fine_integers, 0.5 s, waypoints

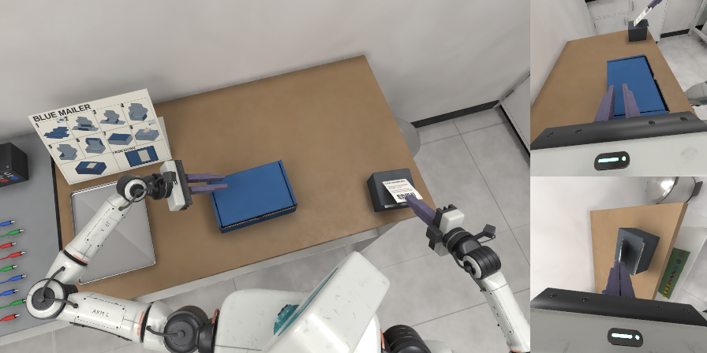R 448 -314 145, 73 40 -56, -56 -14 -82, 0. L 447 232 145, 34 -75 -56, -92 -40 -3, 18. Base. Camera 72 76 1181, 36 3 -93, 10 -100 1
44792,-31379,14502,-18164,12653,-5202,12,44692,23242,14518,20006,-13392,10903,1785,0,0,0

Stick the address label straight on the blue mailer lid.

45249,-23539,19678,-19206,13106,-4210,21,44678,23217,14510,20002,-13392,10902,1785,-4,3,-1
